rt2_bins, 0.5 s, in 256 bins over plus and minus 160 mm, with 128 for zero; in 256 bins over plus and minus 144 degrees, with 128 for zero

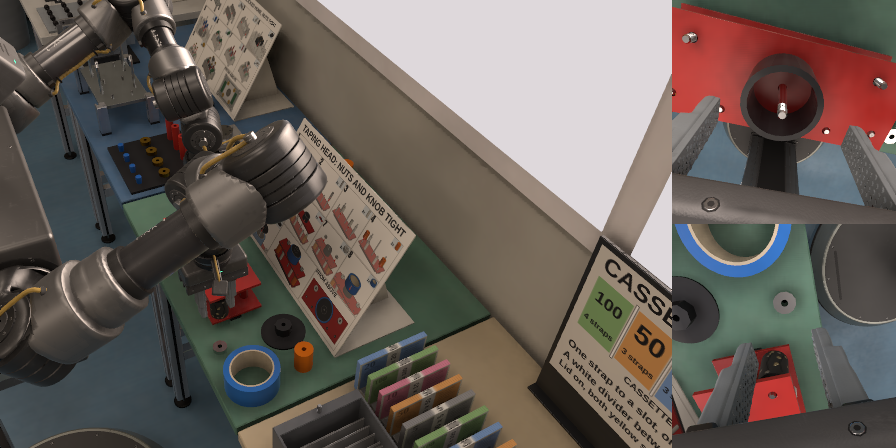R 364 -120 137, 0 0 -100, -100 0 0, 42. L 427 71 173, 0 0 -100, 1 -100 0, 92. Camera 105 -903 1064, 40 63 -66, 87 -49 6

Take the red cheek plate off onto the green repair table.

0 128 128 128 128 128 128 158 127 129 104 128 128 128 42
